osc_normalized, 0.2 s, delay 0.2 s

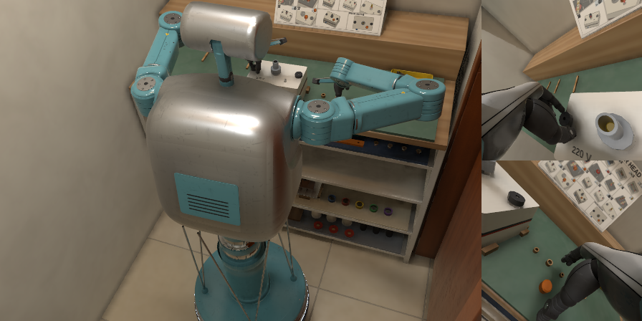R 494 -238 881, 0 0 -100, 100 0 0, 96, tips 15 -12 123, 21 102 125, 4 106 125. L 537 95 932, 0 0 -100, -71 -71 0, 22, tips 15 -21 125, 15 -73 125, 6 -44 74. Base. Camera -765 -413 1984, 60 29 -74, 32 -94 -10

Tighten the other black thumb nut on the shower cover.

[0.000, 0.000, 0.000, 0.000, 0.000, 0.000, -1.00, 0.000, 0.000, 0.000, 0.000, 0.000, 0.000, 0.000, 0.000, 0.000, 0.000, 0.000, 0.000, 0.000, 0.000, 0.000, 0.63, 0.001, -0.030, 0.000, 0.000, 0.042, 0.000, 0.000, 0.000, 0.000, 0.000, 0.000, 0.000]
